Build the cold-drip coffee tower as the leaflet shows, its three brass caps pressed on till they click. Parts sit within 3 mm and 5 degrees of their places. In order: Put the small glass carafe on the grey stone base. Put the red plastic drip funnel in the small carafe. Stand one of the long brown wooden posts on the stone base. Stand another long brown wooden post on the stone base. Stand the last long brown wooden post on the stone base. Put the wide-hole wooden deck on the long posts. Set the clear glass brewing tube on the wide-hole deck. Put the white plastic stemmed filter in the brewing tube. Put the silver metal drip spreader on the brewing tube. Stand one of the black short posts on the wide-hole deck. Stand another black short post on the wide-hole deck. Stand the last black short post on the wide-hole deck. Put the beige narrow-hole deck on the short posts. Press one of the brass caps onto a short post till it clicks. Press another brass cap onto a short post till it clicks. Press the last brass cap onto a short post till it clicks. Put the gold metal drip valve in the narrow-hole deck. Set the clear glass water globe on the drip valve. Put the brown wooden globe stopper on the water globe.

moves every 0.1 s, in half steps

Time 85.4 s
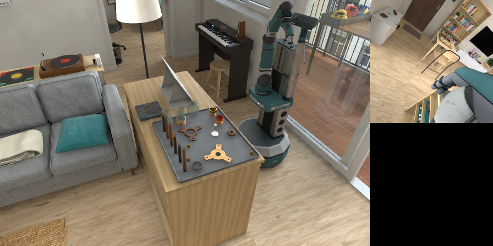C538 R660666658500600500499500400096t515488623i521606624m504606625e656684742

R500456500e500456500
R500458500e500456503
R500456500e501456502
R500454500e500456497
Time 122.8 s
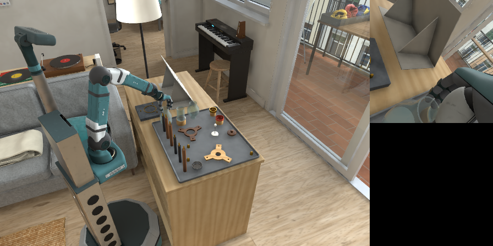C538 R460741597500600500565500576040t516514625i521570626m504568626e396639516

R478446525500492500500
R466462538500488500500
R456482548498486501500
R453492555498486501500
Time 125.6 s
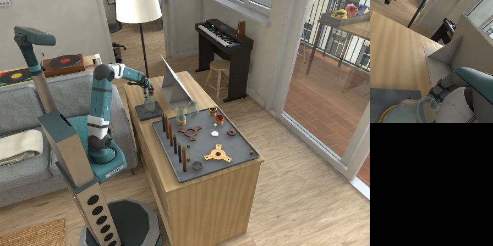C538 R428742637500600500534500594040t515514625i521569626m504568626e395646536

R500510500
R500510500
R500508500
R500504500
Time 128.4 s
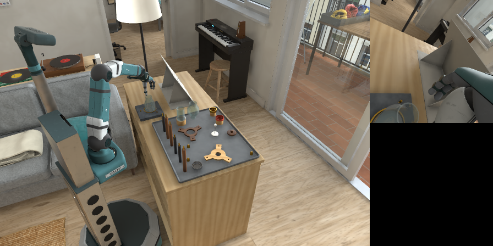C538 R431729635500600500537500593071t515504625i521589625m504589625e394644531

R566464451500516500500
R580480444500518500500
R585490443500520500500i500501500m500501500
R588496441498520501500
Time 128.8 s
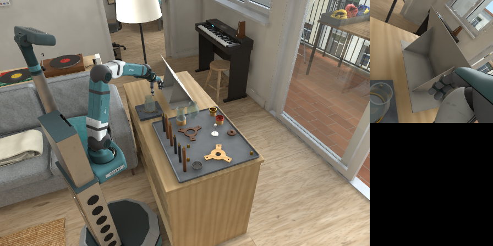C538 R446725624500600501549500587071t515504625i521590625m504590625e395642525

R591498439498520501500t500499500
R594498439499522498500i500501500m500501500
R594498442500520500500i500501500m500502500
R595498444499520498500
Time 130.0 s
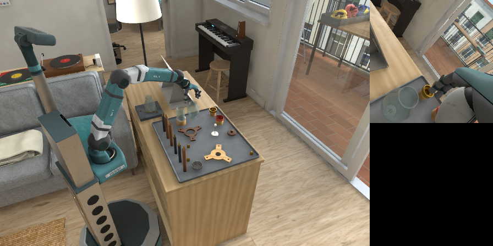C538 R505727600499600500579501561077t515501625i521593626m504593625e416649526

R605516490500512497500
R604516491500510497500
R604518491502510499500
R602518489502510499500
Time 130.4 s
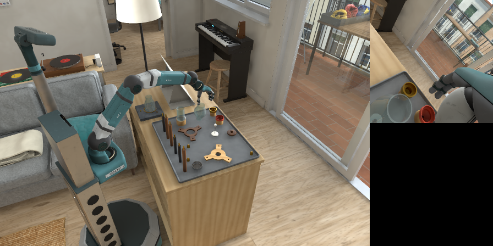C538 R526731598499600500584501555077t515501625i521593626m504593625e430660531

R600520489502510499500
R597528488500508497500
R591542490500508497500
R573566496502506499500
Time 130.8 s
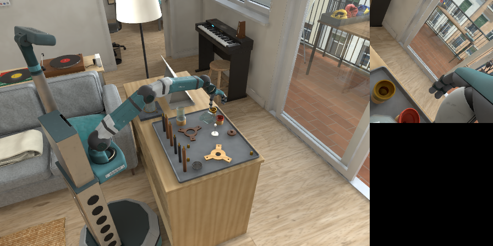C538 R545738596500600500587500550077t515501625i521593626m504593625e444676534

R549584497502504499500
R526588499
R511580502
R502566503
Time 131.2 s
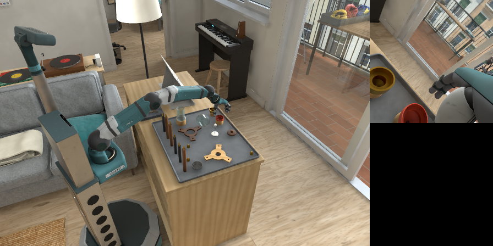C538 R550755596500600500587500548077t515501625i521593626m504593625e450688536

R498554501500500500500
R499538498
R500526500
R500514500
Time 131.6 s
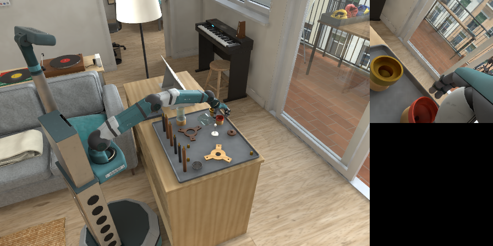C538 R550763596500600500587500548077t515501625i521593626m504593625e451691537

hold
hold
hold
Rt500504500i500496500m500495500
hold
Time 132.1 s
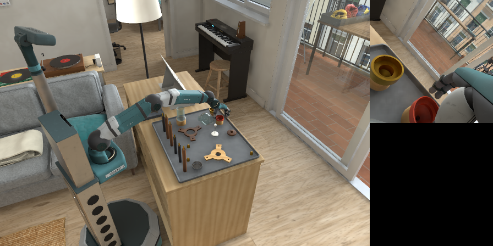C538 R550763596500600500587500548076t515501625i521592626m504592625e451691537

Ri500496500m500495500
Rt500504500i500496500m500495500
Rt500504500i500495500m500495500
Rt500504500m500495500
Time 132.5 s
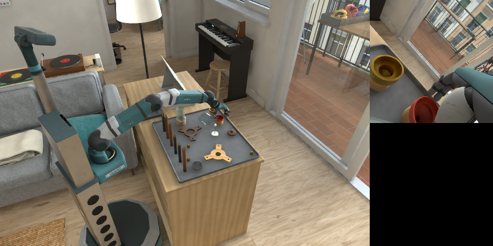C538 R550763596500600500587500548065t515506625i521587626m504586625e451691537

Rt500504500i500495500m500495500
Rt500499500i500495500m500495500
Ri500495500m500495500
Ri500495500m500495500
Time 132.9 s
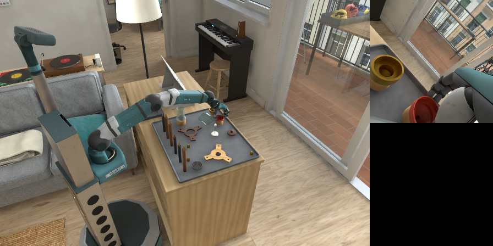C538 R550763596500600500587500548058t515507625i521581626m504580625e451691537

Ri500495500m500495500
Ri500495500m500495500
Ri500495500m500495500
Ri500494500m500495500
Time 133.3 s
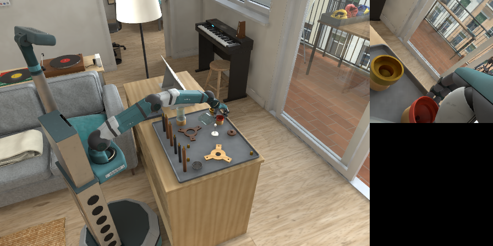C538 R550763596500600500587500548053t515506625i521575626m504574625e451691537

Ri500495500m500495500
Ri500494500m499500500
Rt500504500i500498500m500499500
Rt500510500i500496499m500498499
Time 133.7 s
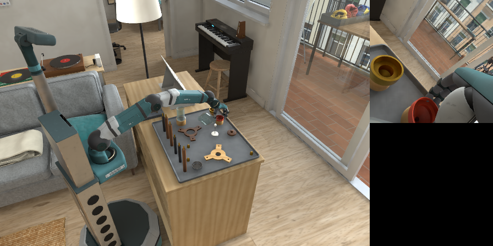C538 R550763596500600500587500548051t515505625i521571626m504572626e451691537

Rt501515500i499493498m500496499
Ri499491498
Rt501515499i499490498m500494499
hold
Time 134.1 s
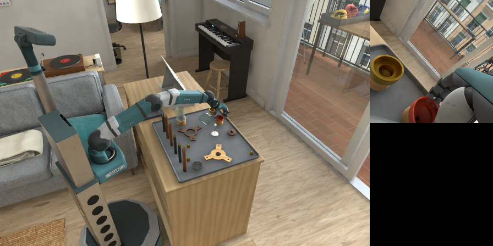C538 R550763596500600500587500548049t515507625i521571626m504571625e451691537

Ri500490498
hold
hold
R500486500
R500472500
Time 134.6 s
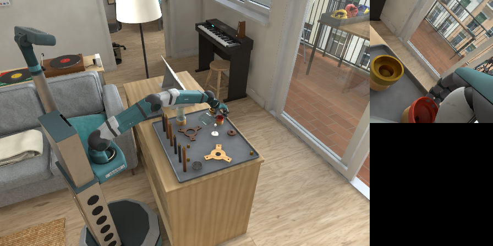C538 R550762596500600500587500548048t515507624i521571626m504571626e451691537

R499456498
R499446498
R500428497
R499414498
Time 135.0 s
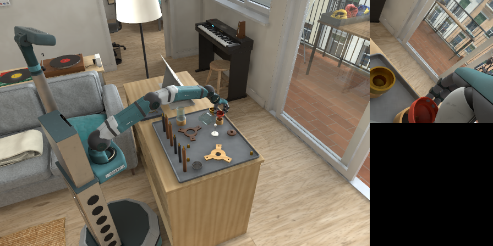C538 R550751596500600500587500548048t515507624i521571626m504571626e449687536

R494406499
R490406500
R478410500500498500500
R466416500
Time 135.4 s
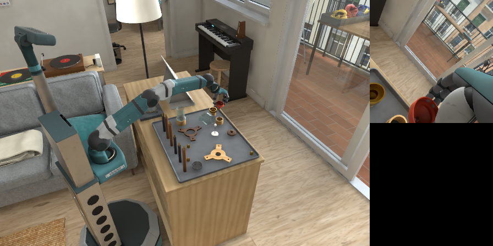C538 R548732596500600500587500549048t515507624i521571626m504571626e447681535

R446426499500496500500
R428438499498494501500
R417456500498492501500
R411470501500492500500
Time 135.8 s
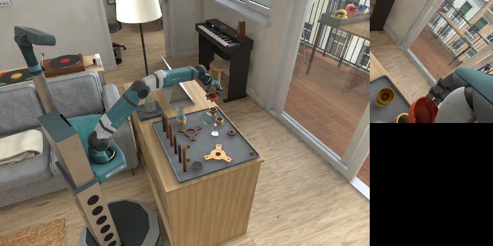C538 R534719596500600500585500552048t515507624i521571626m504570626e436665531

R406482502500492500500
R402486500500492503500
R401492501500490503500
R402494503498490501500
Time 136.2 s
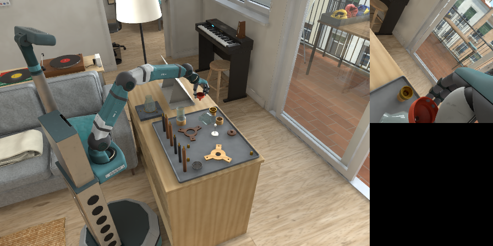C538 R515716596501600500582500557048t515507624i521571626m504570626e421651526

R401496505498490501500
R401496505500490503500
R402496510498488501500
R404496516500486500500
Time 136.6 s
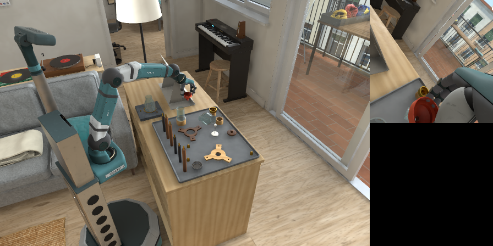C538 R495715597501600500577500564048t515507624i521571626m504570626e408643520

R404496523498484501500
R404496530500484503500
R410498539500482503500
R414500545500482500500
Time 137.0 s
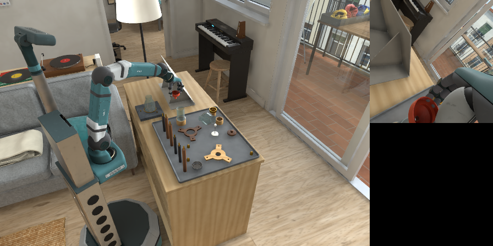C538 R476715602500600500569500572048t515507624i521571626m504570626e399640517

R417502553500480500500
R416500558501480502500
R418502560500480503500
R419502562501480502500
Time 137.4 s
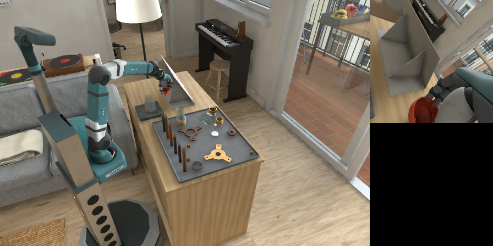C538 R459715613500600500558500581048t515507624i521571626m504570626e395640518

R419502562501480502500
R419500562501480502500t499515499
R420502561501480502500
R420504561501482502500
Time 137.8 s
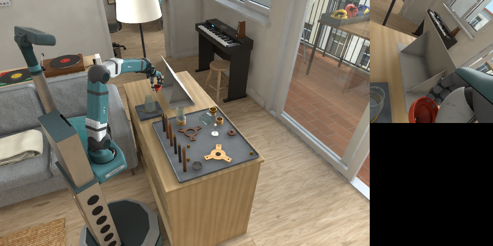C538 R444715625500600500546500589048t514508624i521571626m504571626e394640522

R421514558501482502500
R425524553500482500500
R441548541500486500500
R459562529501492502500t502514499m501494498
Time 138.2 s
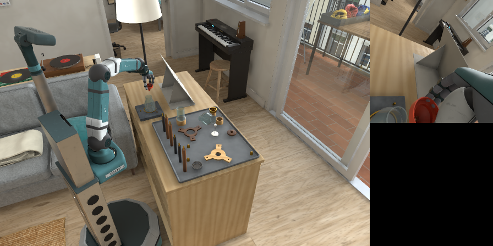C538 R430721636501600500535500594048t514508624i521571626m504571626e393642528

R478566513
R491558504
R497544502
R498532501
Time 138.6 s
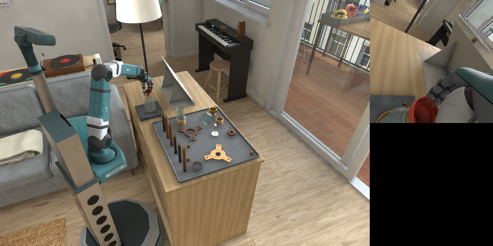C538 R427733638500600500534500594048t515507624i521571626m504570626e393645533

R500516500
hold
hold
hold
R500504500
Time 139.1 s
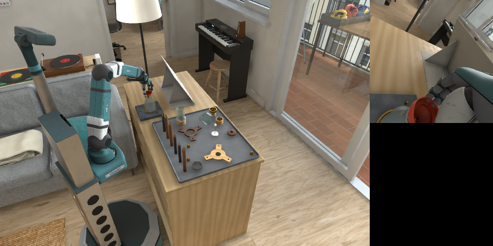C538 R427735638500600500534500594048t515507624i521571626m505570626e394645534

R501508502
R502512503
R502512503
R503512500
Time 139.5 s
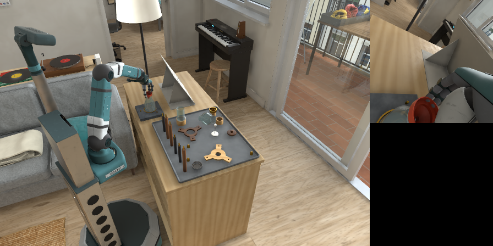C538 R427737638500600500534500594048t515507624i521571626m505570626e394646535

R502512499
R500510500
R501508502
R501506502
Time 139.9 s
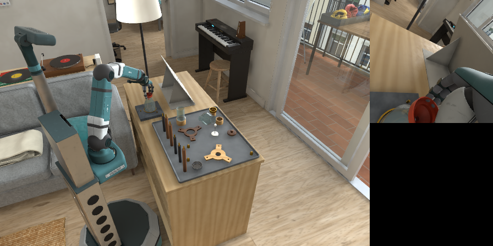C538 R428739638500600500534500594048t515507624i521571626m505570626e395646536

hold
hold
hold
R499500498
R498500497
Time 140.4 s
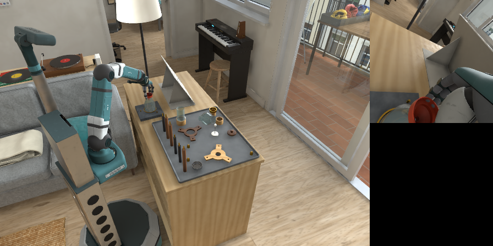C538 R428739638500600500534500594048t515507624i521570626m505570625e395646536

hold
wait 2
Rt501508500i500495499m500498499
Rt500499500i500499500m500499500
Rt500498500i500502500m500502500
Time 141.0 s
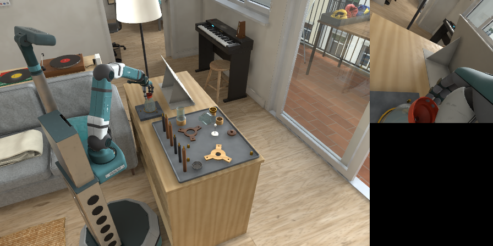C538 R427739638500600500534500594049t515506624i522571626m504570625e394646536

Rt500496500i500504500m500504500
Rt500491500i500517500m500512500
Rt500487499i500522499m500522499
Rt500494500i500517500m500518500
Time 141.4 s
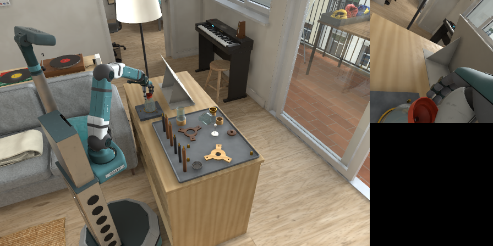C538 R427739638500600500534500594071t515497624i522585626m504582626e394646536

Rt500503500i499507499
Rt500507501m500503500
hold
hold
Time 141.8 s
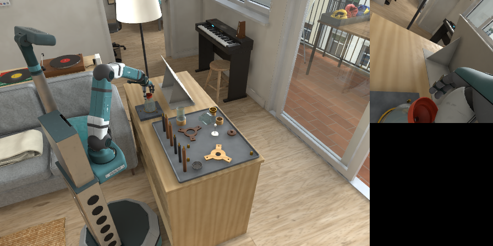C538 R427739638500600500534500594077t515500625i521592625m504593625e394646536

R502488499t500501500
R502474499
R502456499
R500444500
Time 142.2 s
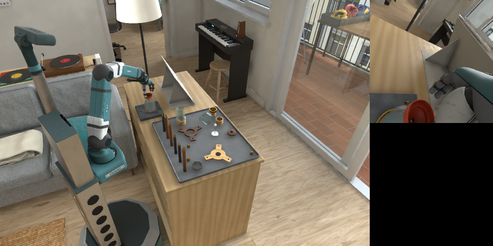C538 R428735638500600500534500594076t515501625i521592625m504593625e394645534

R502430499
R504420495500500500500
R511420478500502500500
R521428456500506500500i500498501
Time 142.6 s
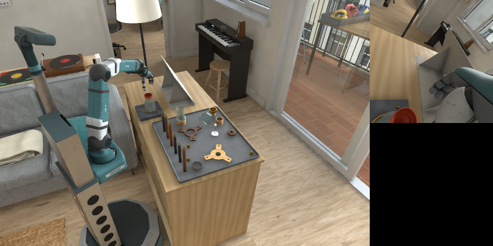C538 R428719636500600500535500594076t515501625i521592625m504593625e392642528

R532452434500510500500t500503500i500495501m500498500
R540478421500514500500m500495500
R544496413498516501500t500504500
R543502411498516501500t500504500i500497500m500495500
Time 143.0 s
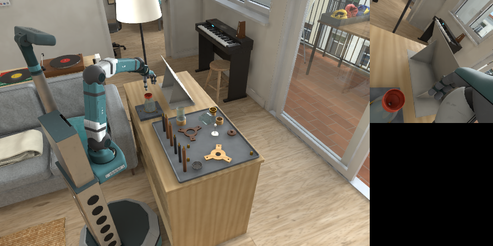C538 R435713621500600500543500590069t515504625i521588626m504589625e389638516

R545504407500518500500m500495500
R548504408500518500500t500504500i500497500m500495500
R550504407497520500500t500504500m500495500
R550504407497520500500i500497500m500495500
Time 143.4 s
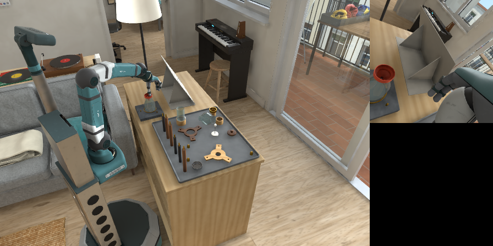C538 R444714603500600501555500584061t515508625i521585626m504583625e385636505

R548502405497522500500t500504500m500495500
R546502405500522500500t500509500i500492500m500495500
R545504407500522500500t500504500i501497500m500495500
R545506407500524500500t500504500i501496500
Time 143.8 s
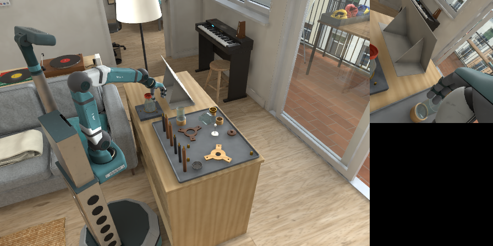C538 R452714584500600501567499574048t515515625i521579626m504577625e379636496

R547508406498524501500t500499500m499500500
R550514407497524500500t500504499i500495499m500499499
R546532416497522500500t500503500i500497500m500499500
R538552429499520498500t500504500i500497500m500498500
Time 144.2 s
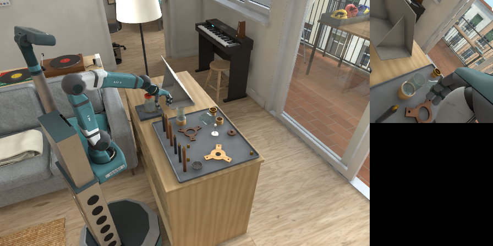C538 R461718567500600501579500562043t515517624i521575625m504576625e375636493

R526568453499512498500t500499500i499500500m500501500
R514574475497506500500t500501500m500501500
R508570490
R505560494t500501500
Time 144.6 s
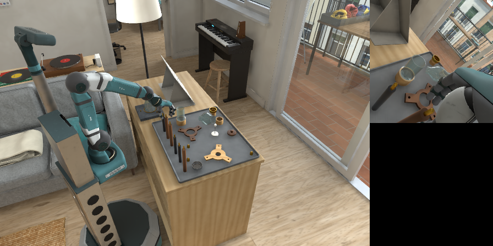C538 R464732561500600500582500557042t515518624i520575625m504576625e379636497

R502544496i501500500m500499500
R502530499
R500516500
R500506500
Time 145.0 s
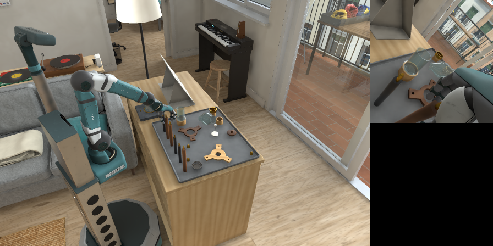C538 R464739560500600500582500557042t515519624i521575625m504575625e383636499

hold
hold
Rt500505500i500495500m500495500
hold
Ri500495500
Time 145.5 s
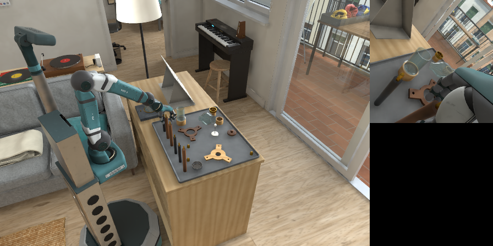C538 R464739560500600500582500557035t515522624i521572625m504572625e383636500

Rt500504500i500495500m500495500
Rt500504500i500495500m500495500
Rt500504500i500495500
Rt500505500i500495500m500495500
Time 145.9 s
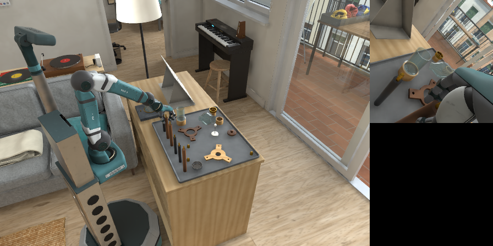C538 R464739560500600500582500557025t516526625i521566625m504566625e383636500

Rt500505500i500495500m500495500
Rt499505500i500495500
Rt499505500i500494500m500495500
Rt499500500i500498500m500495500
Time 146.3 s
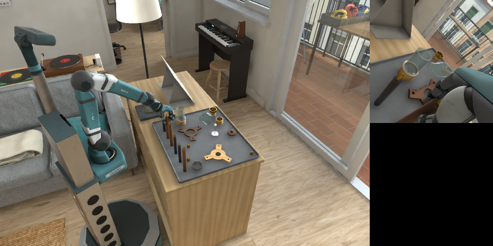C538 R464739560500600500582500557016t515530625i522561626m504561625e383636500

Ri500500499m500495500
Rm500495500
Rm500495500
Rt501509498i499495499m500499499
